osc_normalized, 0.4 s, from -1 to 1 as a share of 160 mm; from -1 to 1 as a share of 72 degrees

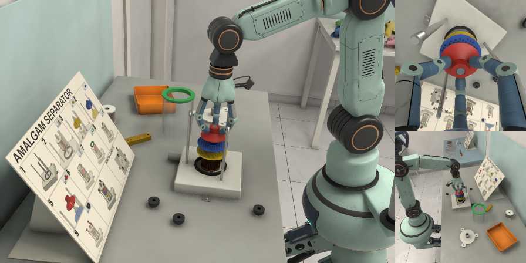R 375 53 164, 0 0 -100, 14 99 0, 32, tips 0 -24 147, 21 12 146, -21 12 146. Base. Camera 494 969 685, -7 -86 -51, -100 4 7

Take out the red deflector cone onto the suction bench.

[0.000, 0.000, 0.000, 0.000, 0.000, 0.000, 0.87, 0.000, 0.030, 0.000, -0.029, -0.015, 0.000, 0.032, -0.015, 0.001, 0.000, 0.000, 0.000]
